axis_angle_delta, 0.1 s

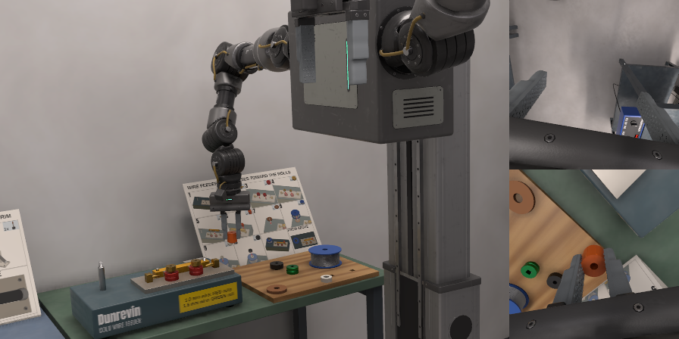R 161 -520 914, 0 0 -100, 90 -44 0, 25. L 410 481 1386, 0 0 -100, 0 100 0, 110. Base. Camera 849 1226 1417, -40 -90 -17, -91 41 -5

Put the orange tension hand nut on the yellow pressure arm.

right position: 4.7 2.6 0.7; rotation: 0.02 0.02 1.00 7.5; gripper: 0.0
left position: 0.0 0.0 0.0
base: 0.0 0.0 0.0
